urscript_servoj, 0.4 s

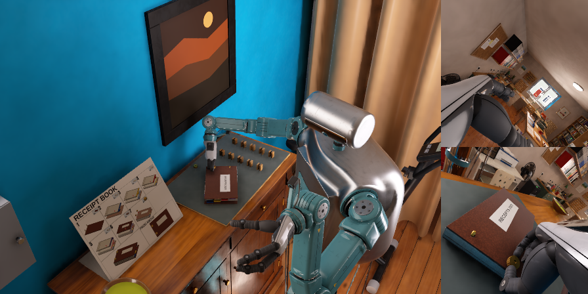R joints 18 58 0 53 91 -94 -102, 344 -555 43, 0 0 -100, 32 95 0, 9, tips 17 29 106, 18 62 108, 7 44 74. L joints 65 32 1 128 -1 -105 102, 464 407 611, 99 -11 0, -11 -99 0, 96, tips 15 12 123, 21 -106 124, 4 -106 125. Torso joints 515. Base. Camera 621 1024 1339, -16 -79 -59, -97 22 -3
servoj([0.3106, 1.0186, 0.0058, 0.9335, 1.5845, -1.6466, -1.7779]) # right
rq_move(230) # right
set_thumb([0.017, 0.029, 0.106]) # right
set_index([0.018, 0.062, 0.108]) # right
set_middle([0.007, 0.044, 0.074]) # right
servoj([1.1261, 0.5521, 0.0242, 2.2348, -0.0182, -1.8377, 1.7831]) # left
rq_move(0) # left
set_thumb([0.015, 0.012, 0.123]) # left
set_index([0.021, -0.106, 0.124]) # left
set_middle([0.004, -0.106, 0.125]) # left
set_torso([0.515])
set_base([0.000, 0.000, 0.0000])

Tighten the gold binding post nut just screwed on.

servoj([0.0561, 1.0241, 0.1936, 1.1264, 1.6248, -1.4523, -1.4811]) # right
rq_move(255) # right
set_thumb([0.018, 0.043, 0.100]) # right
set_index([0.019, 0.052, 0.101]) # right
set_middle([0.007, 0.044, 0.069]) # right
servoj([1.1256, 0.5526, 0.0254, 2.2347, -0.0174, -1.8373, 1.7828]) # left
set_base([0.000, 0.000, 0.0004])
